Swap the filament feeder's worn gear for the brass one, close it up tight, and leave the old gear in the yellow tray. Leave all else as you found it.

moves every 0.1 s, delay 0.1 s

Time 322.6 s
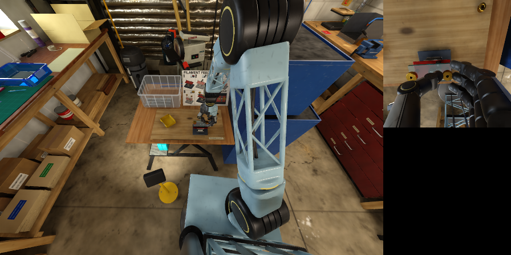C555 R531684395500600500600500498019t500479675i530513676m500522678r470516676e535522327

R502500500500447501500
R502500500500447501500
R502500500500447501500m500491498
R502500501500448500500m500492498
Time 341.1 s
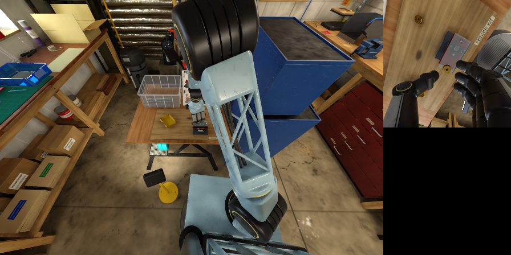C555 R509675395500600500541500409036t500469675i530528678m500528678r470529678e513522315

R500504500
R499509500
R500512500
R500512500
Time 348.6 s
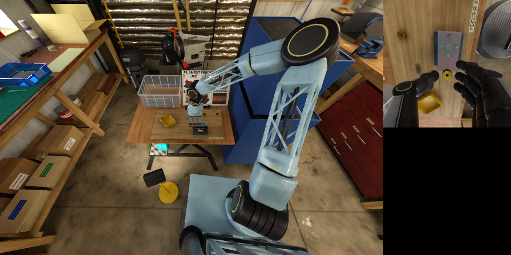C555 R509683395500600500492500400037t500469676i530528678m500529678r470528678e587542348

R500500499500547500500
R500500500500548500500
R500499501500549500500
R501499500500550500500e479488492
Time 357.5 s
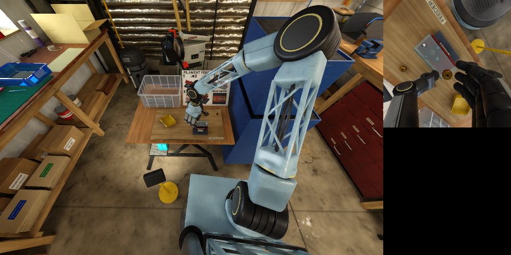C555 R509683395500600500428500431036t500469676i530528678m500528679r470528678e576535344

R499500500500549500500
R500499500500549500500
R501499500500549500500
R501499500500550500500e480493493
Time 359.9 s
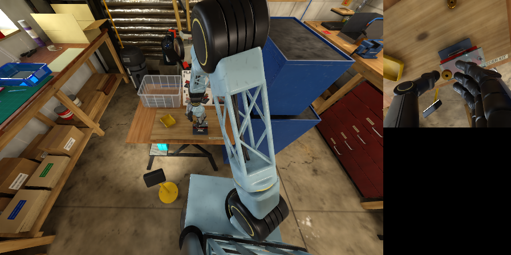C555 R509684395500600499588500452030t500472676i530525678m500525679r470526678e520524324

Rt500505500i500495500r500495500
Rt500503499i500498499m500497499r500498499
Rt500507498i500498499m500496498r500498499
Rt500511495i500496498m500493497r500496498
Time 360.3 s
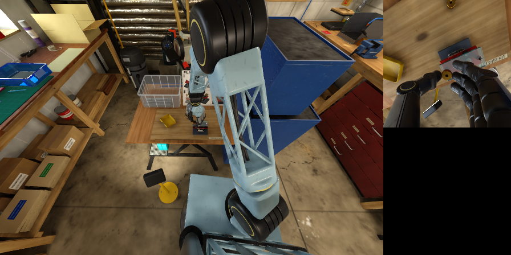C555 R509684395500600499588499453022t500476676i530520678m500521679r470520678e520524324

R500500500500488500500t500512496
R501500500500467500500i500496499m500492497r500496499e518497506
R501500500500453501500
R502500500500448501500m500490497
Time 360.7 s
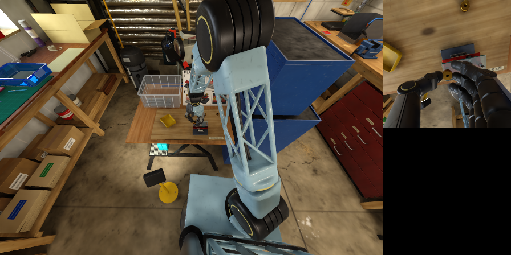C555 R509684395501600500598499482019t500479675i530516676m500521678r470516676e523524325

R501500500500447500500i500499500r500499500
R501500500500447500500i500499500
R502500500500448501500t500510497r500499500
R502500500500448501500
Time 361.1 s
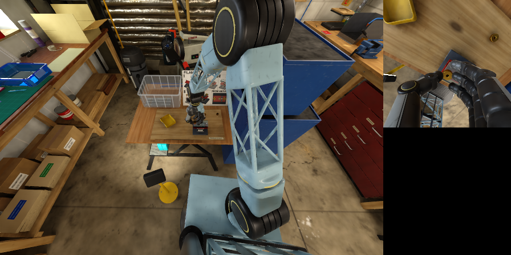C555 R509684395501600500583500556019t500479675i530514676m500521678r470515676e532523328

R502500501500447500500
R501500501500447500500t500508497
R501500501500448501500i500501500r500501500
R501500501500447501500t500507498m500491498r500501501
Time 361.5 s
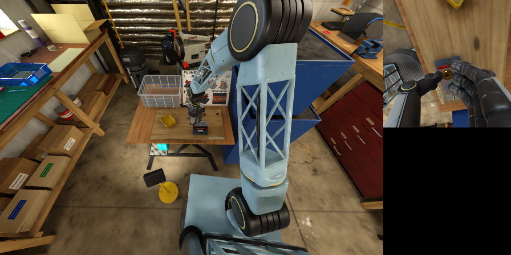C555 R509684395500600500519500598019t500479675i530514676m500521678r470514676e541524331

R501500501500447500500t500506498r500502501e527505510
R500500501500448500500
R500500500499448500500
R500501500499448500500t500505498i500501500m500492497
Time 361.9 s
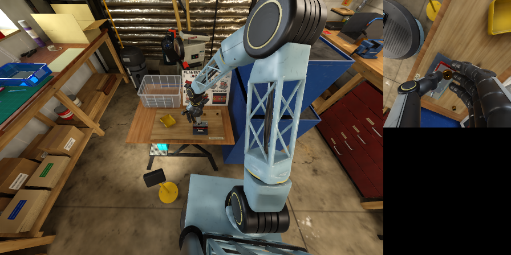C555 R509684395500600500445500583019t500479675i530515676m500521679r470516677e552525335

R500501500500448501500
R501501500500449501500i500501501
R501501500500450500500t500506498
R500500500500451500500t500507498i500499500m500490497
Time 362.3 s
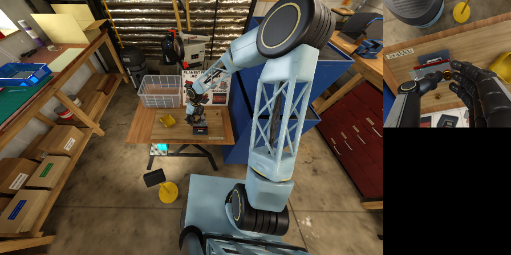C555 R509684395500600500402500521020t500479675i530516677m500522679r470516677e562528339

R500500500500451500500r500499500
R500501500500451500500e527514511
R500501499500451500500t500506498
R500500499499451500500
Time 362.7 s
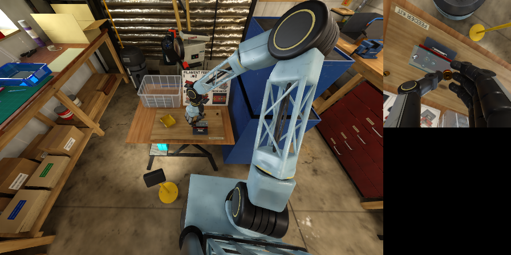C555 R509684395500600500413500450019t500479675i530515677m500521679r470515677e572533343

R500501499499451500500t500505498i500501500m500492498r500501500
R500501499500451500500t500505499
R500501499500452500500t500504499m500492498
R500501499500453500500t500505498
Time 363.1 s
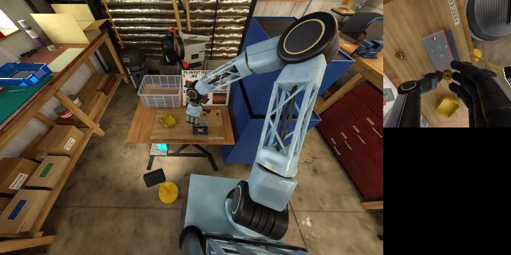C555 R509684395500600500470500405020t500478676i530516677m500521679r470516677e582539347

R501501499500454500500t500506498e524519509
R501501499500467500500
R501501499499486500500
R500501499499497500500t500507498
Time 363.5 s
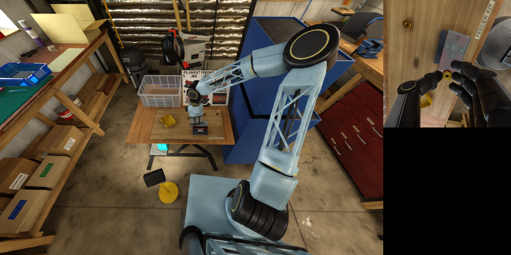C555 R509684395500600500525500403019t500478676i530516677m500521679r470516677e591546350

hold
R501501499t500506498
R501501499500501500500t500503499m500497499
Rt500499500m500501500
R500501499i500501500r500501500
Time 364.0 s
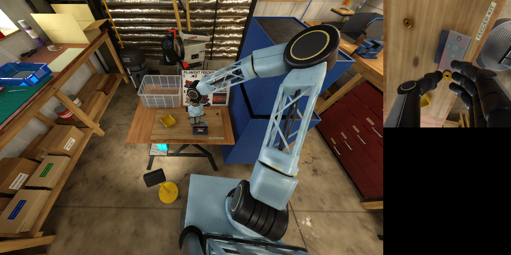C555 R509684395500600500526500403020t500478676i530516677m500521679r470516677e592546350

Rt500499500m500501500
Rt500499500i500502500m500501500r500502500
Rt500498500i500503500m500502500r500503500
Rt500494500i500507501m500506500r500507501
Rt500492500i500509501m500507500r500509501
Rt500495500i500508501m500505499r500508501
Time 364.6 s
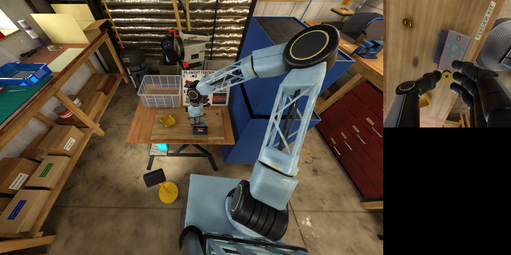C555 R509684395500600500525500403027t500474676i530520677m500524679r470520677e591546350

Rt500498500
hold
hold
R500498500i500501500r500501500
R501497500500501500500
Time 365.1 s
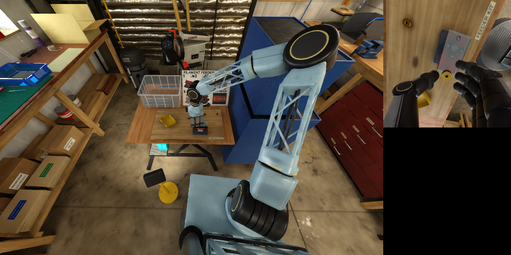C555 R509684395500600500525500403037t500469676i530527678m500529678r470528678e591546350

R501497501500514500500m500499500
R500499501500533500500
R499499500500544500500
R499500499500547500500
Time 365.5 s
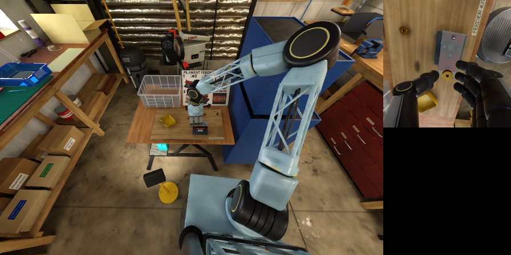C555 R509683395500600500502500400036t500469676i530528678m500528678r470528678e588543349

R500500500500547500500
R500500500500547500500
R500499500500547500500e479487492
R500499499500548500500
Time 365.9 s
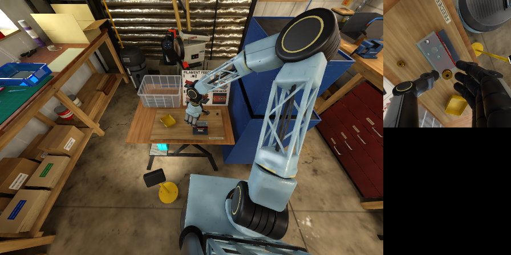C555 R509683395500600500437500423036t500469676i530528678m500528678r470528678e578536345

R501500500500549500500
R500500500500549500500
R500499500500549499500
R500499500499549499500
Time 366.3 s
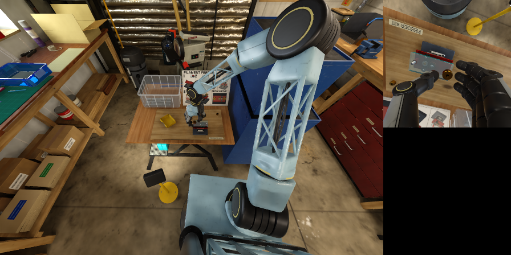C555 R509683395500600500401500485036t500469676i530528678m500528678r470528678e569531341

R499499500500550500500
R500500500500550500500
R501499499500551500500e480493491
R501500500500552500500
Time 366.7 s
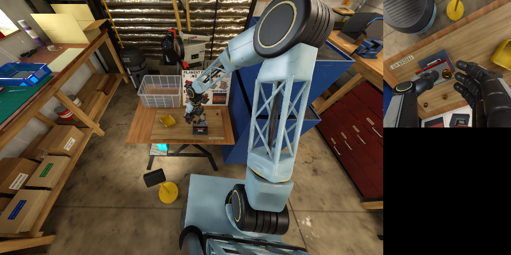C555 R509683395500600500417500556036t500469676i530528678m500528678r470528678e558527337

R501500499500552500500
R500500499500551500500
R500500500500551499500
R500499500500552499500
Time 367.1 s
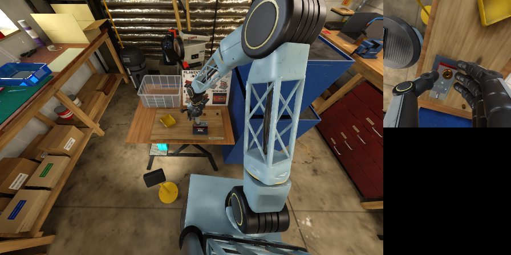C555 R509683395499600500481500598036t500469676i530528678m500528678r470528678e549524333

R499499500500552500500
R500499500500551500500
R501500500500551499500e480498493
R500500500500552499500
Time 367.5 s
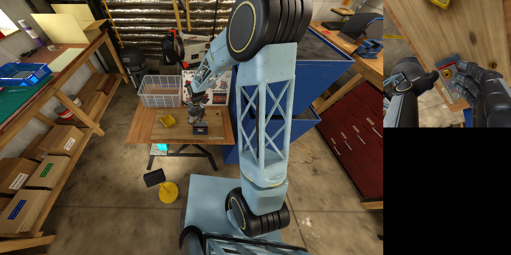C555 R509683395499600499555501583036t500469676i530528678m500528678r470528678e539523330

R500500500500552500500
R500501500501551500500
R500501499500551499500
R500501500500552499500
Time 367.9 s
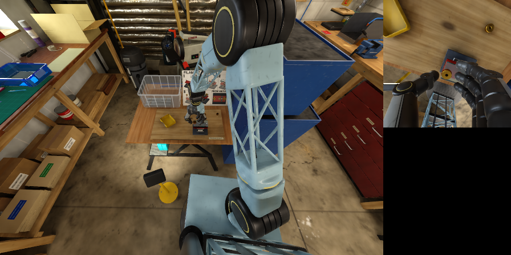C555 R509683395499600500598501521036t500469676i530528678m500528678r470528678e530523327

R500502501500551499500t500501500r500499500
R500502500500534500500t500505500i500496500m500496500r500496500
R500501500500513500500r500495500
Rt500505500i500496500m500496500r500495500
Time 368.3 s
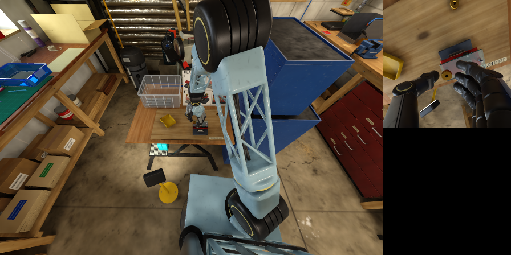C555 R509684395500600499589500455034t500470676i530527678m500527678r470527678e521524324

Rt500505500i500496500m500496500r500495500
Rt500505500i500496500m500496500r500495500
Rt500501500i500496500m500496500
Rt500502499i500501500m500500499r500500499
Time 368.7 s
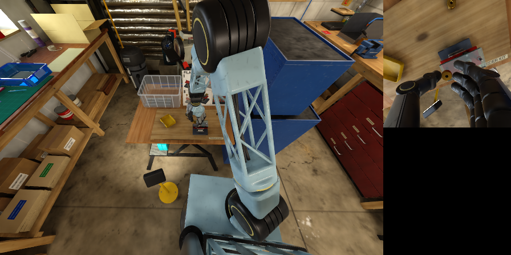C555 R509684395500600499588500453024t500475676i530523678m500523678r470522678e521524324

Rt500507497i500499499m500498499r500499499
Rt500512496i500497499m500496499r500497499
R500499499500499500500t500512496i500496499m500495499r500496499
R501499499500483500500i500496499m500494498r500496499
R501499499500462500500t500511496i500497499m500493498r500497499
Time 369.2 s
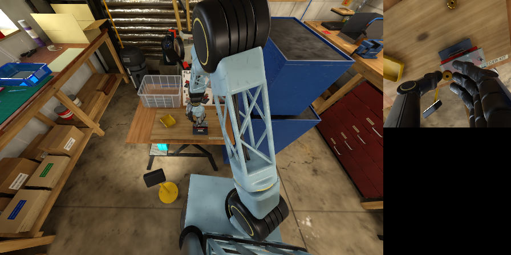C555 R509684395500600500588500453021t500478675i530520677m500522678r470518677e521524324

R502500499500450500500m500492498
R502500499500447500500i500498500r500498500e526498508
R502500499500447500500
R502500500500448501500
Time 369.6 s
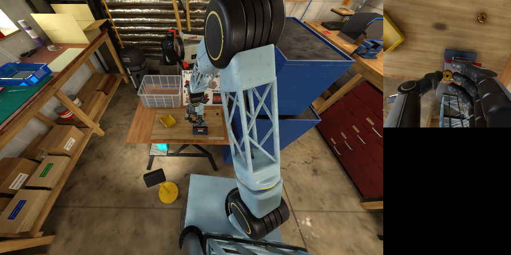C555 R509684395500600500599500517019t500479675i530516676m500522678r470515676e529523327

R502500500500448501500
R502500500500447500500t500510497m500491498
R501500500500447500500
R501500501500447500500t500509497m500492497
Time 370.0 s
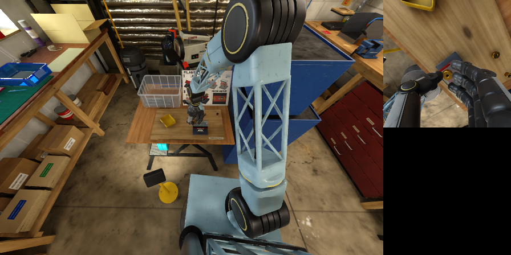C555 R509684395500600500566500575019t500479675i530515676m500522678r470514676e538523330

R501501501500447500500t500508498m500491497
R501501501500447501500t500506498i500501500m500492497r500501500
R501500501499447501500m500493498e528505511
R501500501499448500500t500505499i500502501r500502501
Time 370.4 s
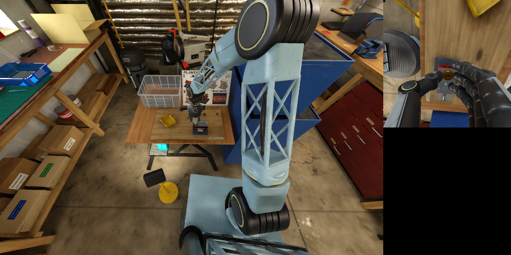C555 R509684395500600500484500599019t500480675i530515676m500522678r470514676e547524333

R500501501500448500500
R500501501500447501500
R500501501500448501500t500505498e528509510
R500501500500450500500t500503499i500501500m500495499r500501500
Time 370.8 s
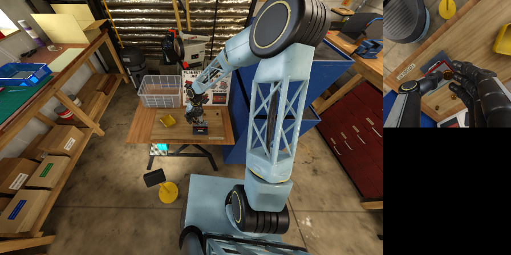C555 R509684395500600500426500567020t500479676i530517677m500522678r470515677e558527337

R499501500500450500500t500502499i500502500
R499501500500450500500r500501500
R500501501500450501500i500501500m500494498
R500500500500450501500t500506499i500499500m500493498r500499500e528514511
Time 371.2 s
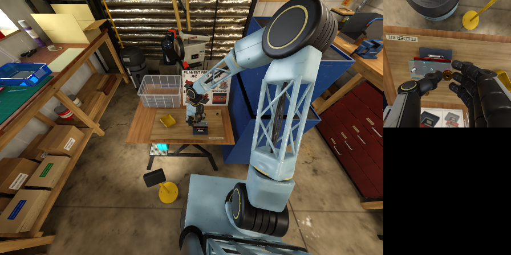C555 R509684395500600500400500498020t500478676i530518677m500522678r470516677e568531341

R499501500500450500500t500508498i500498500
R500501500500451500500m500492497r500498499
R499501499500452500500t500506498m500493498r500499500
R500501499500453500500t500505498m500494498
